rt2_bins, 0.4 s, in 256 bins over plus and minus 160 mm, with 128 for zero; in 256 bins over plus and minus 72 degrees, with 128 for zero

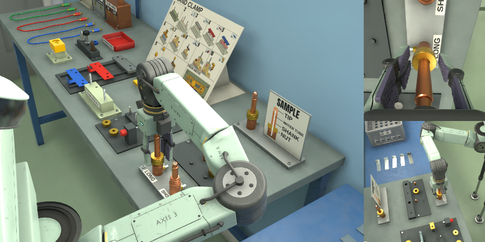R 521 326 936, 0 0 -100, -97 -24 0, 45. Base. Camera 283 -483 1633, 29 77 -57, 94 -35 1

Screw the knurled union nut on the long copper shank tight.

0 128 128 128 128 128 212 159 128 128 128
